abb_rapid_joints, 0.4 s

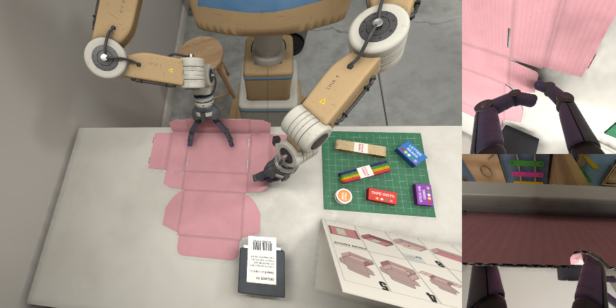R joints 69 24 -116 116 -64 -69 88, 355 -190 815, 58 1 -82, -1 100 0, 126, tips 0 -76 146, 0 74 146. L joints 78 -10 -110 37 -55 12 68, 479 21 832, 7 -24 -97, -26 93 -25, 0, tips 0 0 146, 0 -11 108. Torso joints 552. Base. Camera 659 20 1573, -33 -16 -93, -8 99 -15
T_ROB_R: MoveAbsJ [68.7,23.8,-116.4,115.9,-64.3,-68.6,88.1], vmax, fine, tool0;
T_ROB_R: g_MoveTo 126.1;
T_ROB_R: Set_thumb [0.0,-75.6,145.6];
T_ROB_R: Set_index [0.0,74.2,146.1];
T_ROB_L: MoveAbsJ [78.3,-9.6,-110.2,37.3,-55.3,11.9,68.3], vmax, fine, tool0;
T_ROB_L: g_MoveTo 0.0;
T_ROB_L: Set_thumb [0.0,-0.4,146.2];
T_ROB_L: Set_index [0.0,-11.0,108.0];
Set_torso [552.1];
Set_base [0.0,0.0,0.0];

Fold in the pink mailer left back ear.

T_ROB_R: MoveAbsJ [69.0,23.7,-117.7,115.4,-61.5,-68.1,86.1], vmax, fine, tool0;
T_ROB_R: g_MoveTo 118.1;
T_ROB_R: Set_thumb [0.0,-66.6,148.6];
T_ROB_R: Set_index [0.0,66.0,150.0];
T_ROB_L: MoveAbsJ [80.2,-9.6,-108.5,39.2,-57.1,11.6,69.4], vmax, fine, tool0;
T_ROB_L: Set_thumb [0.0,-7.1,142.7];
T_ROB_L: Set_index [0.0,-10.6,108.5];
Set_base [0.0,0.1,0.0];
